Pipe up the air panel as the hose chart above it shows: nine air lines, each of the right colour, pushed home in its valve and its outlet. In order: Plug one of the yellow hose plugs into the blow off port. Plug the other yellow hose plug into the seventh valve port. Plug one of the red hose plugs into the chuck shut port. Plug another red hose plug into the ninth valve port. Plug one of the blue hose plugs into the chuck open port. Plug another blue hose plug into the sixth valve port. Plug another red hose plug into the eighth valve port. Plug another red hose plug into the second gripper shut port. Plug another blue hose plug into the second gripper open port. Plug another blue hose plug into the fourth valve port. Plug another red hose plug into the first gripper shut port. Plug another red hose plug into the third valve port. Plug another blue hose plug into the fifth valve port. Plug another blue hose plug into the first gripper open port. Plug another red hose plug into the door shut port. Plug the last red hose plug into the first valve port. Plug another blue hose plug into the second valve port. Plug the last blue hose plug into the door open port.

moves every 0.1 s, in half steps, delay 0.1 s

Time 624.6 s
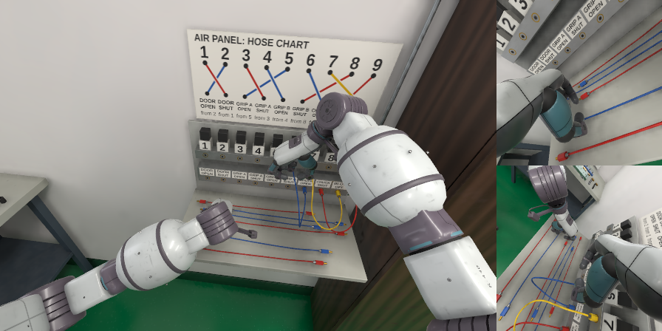C539 R538615374524596518405520523013t524535633i526581635m509555593e577586262 L482670371483598509499509400012t524465633i526419635m509446593e388659302

R503512413498510504500 L504502538
R517526436501520506500 L502504522
R532536458503528506500
R544542475505534508500 L500498502
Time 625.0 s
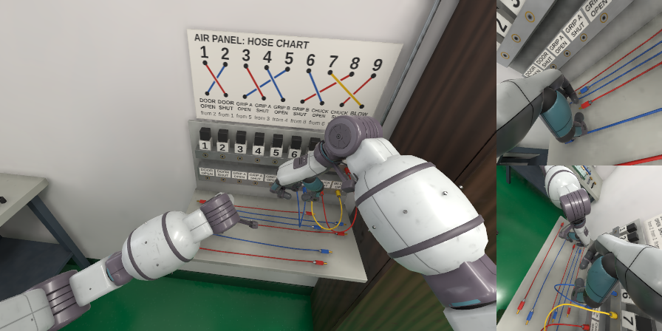C539 R540619358524596517407518533013t524535633i526581635m509555593e588592246 L482671378484598510499509400012t524465633i526419635m509446593e389657305

R548544483505538508500
R549548485505538508500
R549546485507538505500
R547546485507538505500
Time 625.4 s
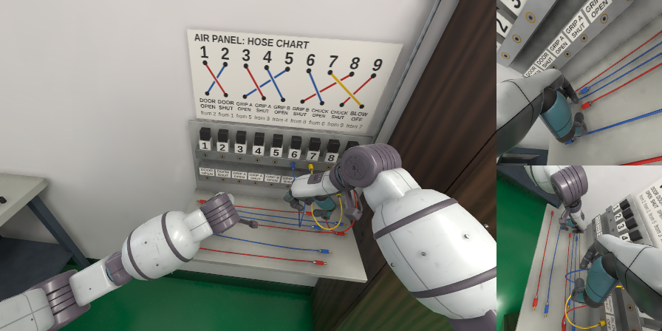C539 R549628354523596513418512557013t524535633i526581635m509555593e593599234 L482670378484598510499510401012t524465633i526419635m509446593e389657305

R547544485507538505500
R549546485507538505500
R549546485509538505500
R549546485509538505500
